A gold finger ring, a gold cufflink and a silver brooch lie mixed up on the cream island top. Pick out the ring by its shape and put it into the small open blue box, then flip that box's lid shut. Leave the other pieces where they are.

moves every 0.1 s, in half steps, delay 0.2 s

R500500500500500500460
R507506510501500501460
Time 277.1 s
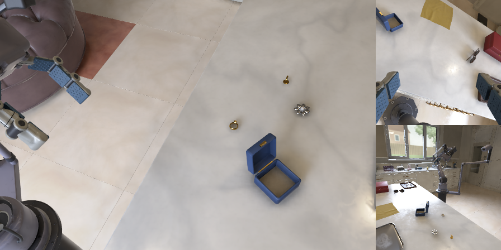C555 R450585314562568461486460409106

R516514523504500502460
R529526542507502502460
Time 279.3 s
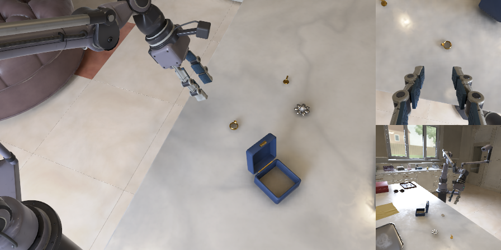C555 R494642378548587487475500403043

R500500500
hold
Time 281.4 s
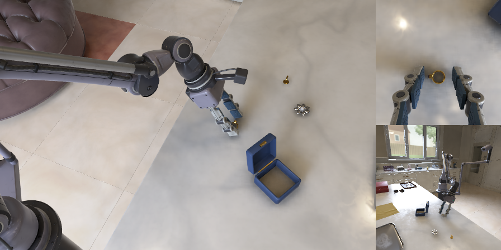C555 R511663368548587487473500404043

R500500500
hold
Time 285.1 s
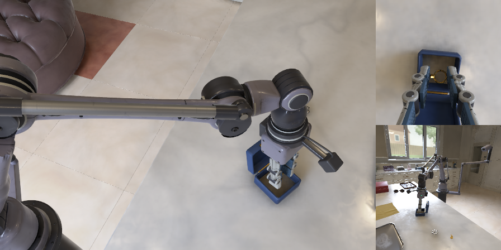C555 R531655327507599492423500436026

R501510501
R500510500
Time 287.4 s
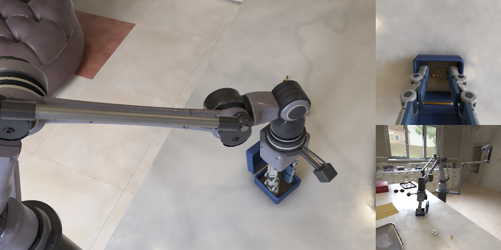C555 R531661327506599492420500439029

R499434501
R496418507499500499505
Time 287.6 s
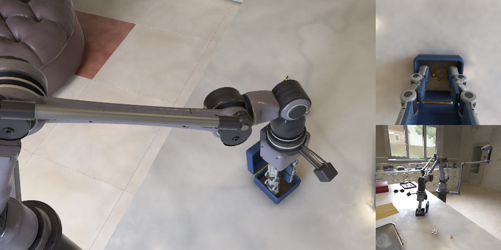C555 R531659327506599492420500439029

R485412522490500496500
R474418539480500491500
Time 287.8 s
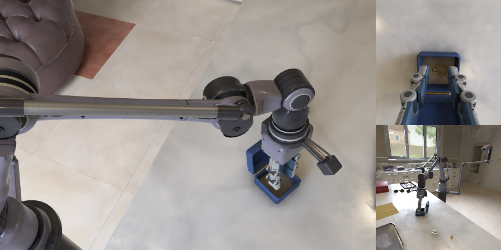C555 R531652327506599492420500439029

R459440556476500487497
R450468567476500484500
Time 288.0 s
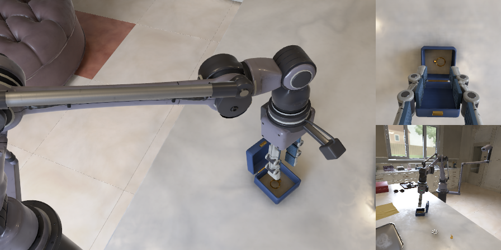C555 R530643329508599489420499440034

R446502571478500483500
R448530567481500483500
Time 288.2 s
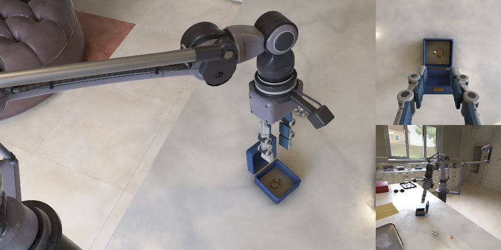C555 R524635336514597478420497440032

R459550550485498484500
R475558529490498487500
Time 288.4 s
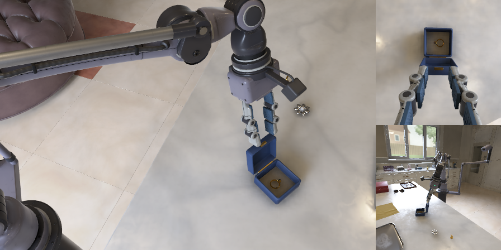C555 R518636344520593470420498440031

R497548503494500494500
R512528483
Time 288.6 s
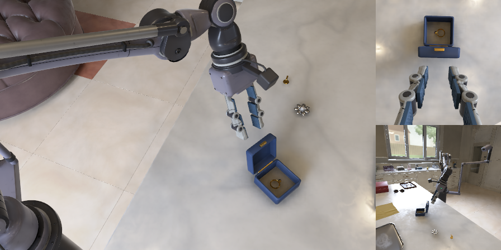C555 R515641348525591466421499439031

R516508476
R516496479
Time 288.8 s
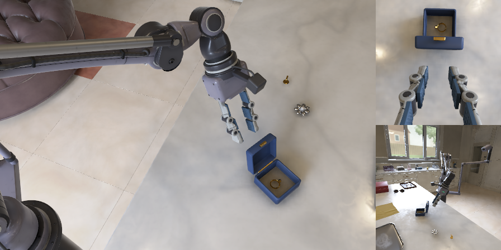C555 R515647348528589464421500439031

R515488483
R513486485
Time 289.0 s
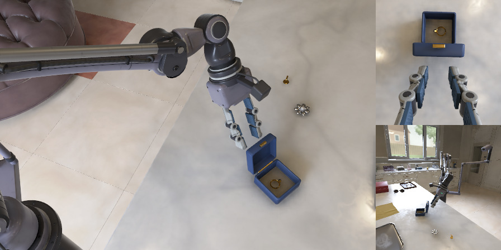C555 R516647346527589464420500439031

R510486485
R510488485
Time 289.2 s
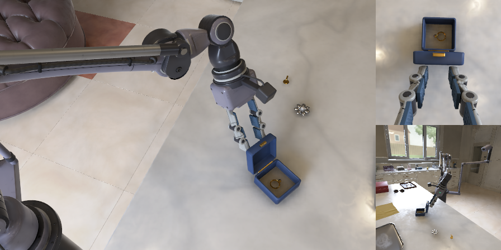C555 R518646344527589464420500439031

R512492483
R515494481
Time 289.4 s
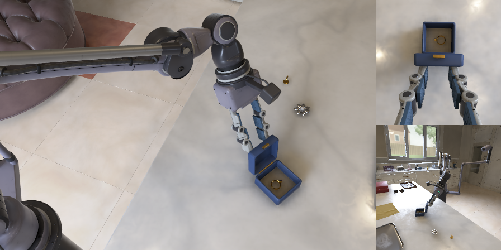C555 R519644342527589464421500439031

R515498481
R516504479
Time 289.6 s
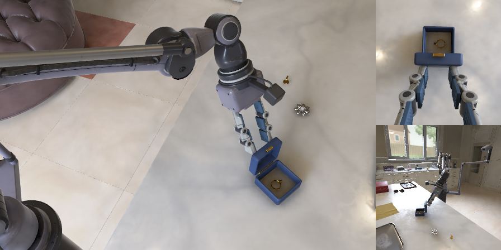C555 R521644340527589464420500439031

R519510476
R520514475
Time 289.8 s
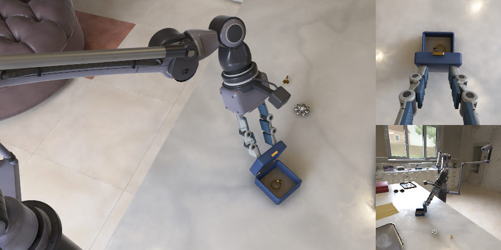C555 R522643338527589464421500439031

R519522474
R520528472
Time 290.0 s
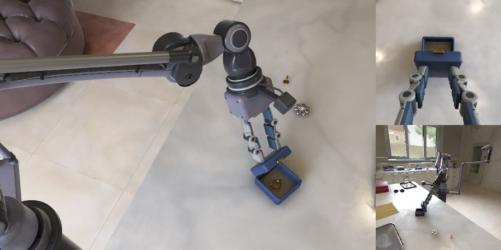C555 R524645336527589464421500439031

R520526475
R516518479
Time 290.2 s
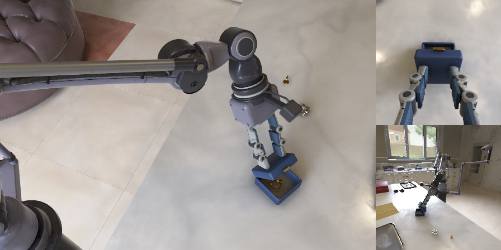C555 R527647333527589464420500439031

R507510487
hold
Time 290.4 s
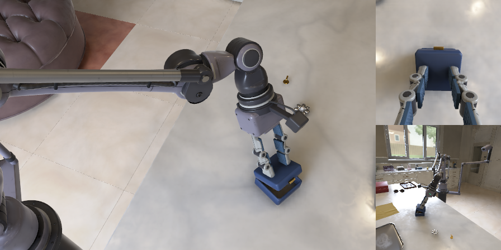C555 R529650330527589464420500439031

R500500500
hold
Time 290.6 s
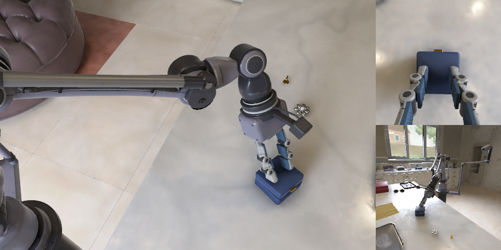C555 R529651329527589464421500439031

R500496500500500500540
R499480501500500500540
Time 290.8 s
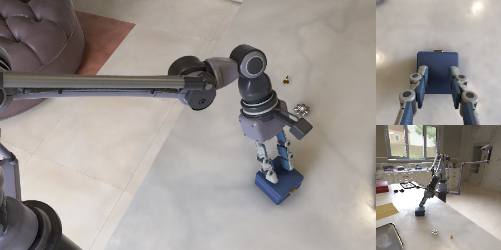C555 R529651329527589464421500439031

R498460504500500500540
R494436511500500500540
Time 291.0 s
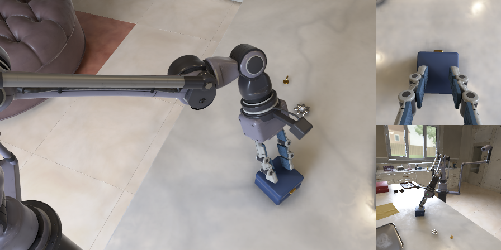C555 R529649329527589464420500439049

R487420518500500500534
R483420522
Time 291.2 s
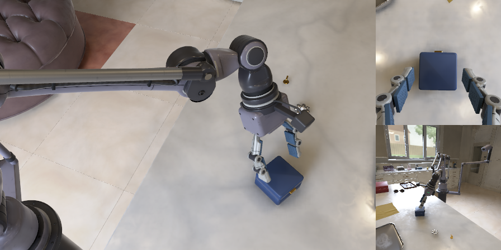C555 R529642330527589464420500439086

R483428522
R487448518
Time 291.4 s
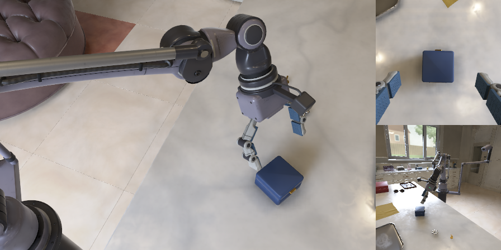C555 R527635332527589464420500439106

R493468513
R496486507
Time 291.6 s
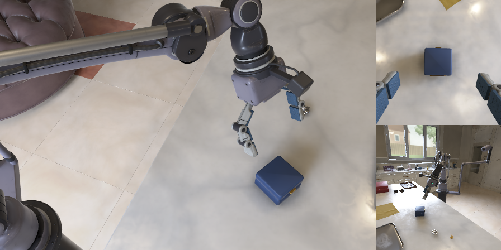C555 R525628334527589464420500439106

R499496501
hold
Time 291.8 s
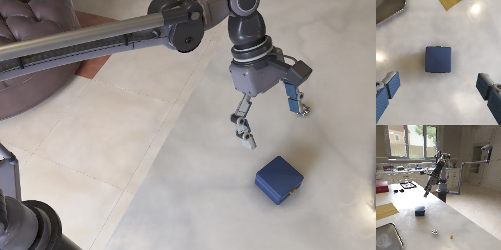C555 R525625335527589464421500439106

hold
hold
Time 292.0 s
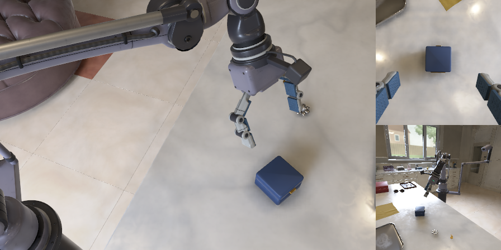C555 R525625335527589464421500439106

hold
hold
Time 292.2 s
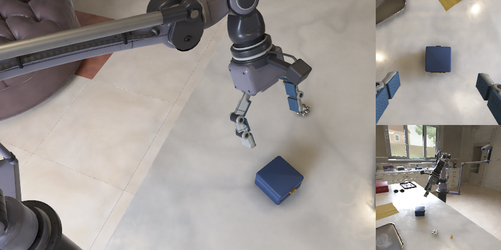C555 R525625335527589464421500439106

hold
hold
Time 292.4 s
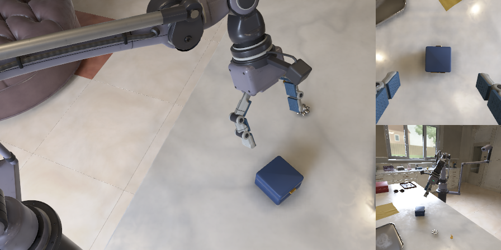C555 R525625335527589464421500439106

hold
hold
